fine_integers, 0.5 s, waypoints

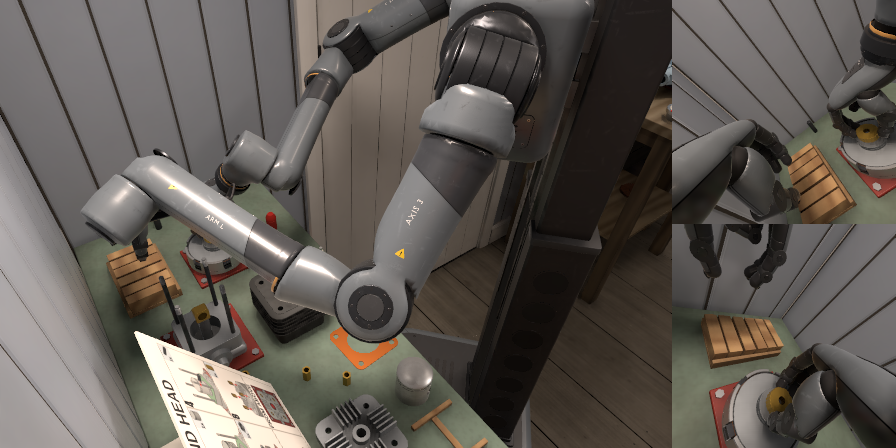R 541 139 78, 0 1 -100, 100 -10 0, 28, tips 17 24 124, 26 69 125, 6 67 124, -14 43 56. L 600 280 159, 13 -11 -99, -75 65 -17, 30, tips 17 -24 123, 26 -70 125, 6 -70 124, -13 -40 67. Base. Camera 103 783 743, 20 -72 -66, -97 -25 -2
54086,13912,7800,-23282,-21075,-98,2794,1680,2372,12382,2553,6905,12459,560,6727,12381,-1354,4252,5608,60015,27954,15944,-12726,27854,-2348,2978,1651,-2382,12317,2564,-7023,12475,560,-6996,12440,-1307,-3980,6657,0,0,0

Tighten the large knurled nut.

54189,13951,7799,-25915,-17798,11,1314,1968,3697,12130,2560,6370,12339,560,6271,12219,-1341,4238,5640,60030,27984,15906,-12728,27859,-2363,2991,1661,-2373,12319,2536,-7031,12472,560,-7002,12437,-1355,-3975,6668,0,-1,-1
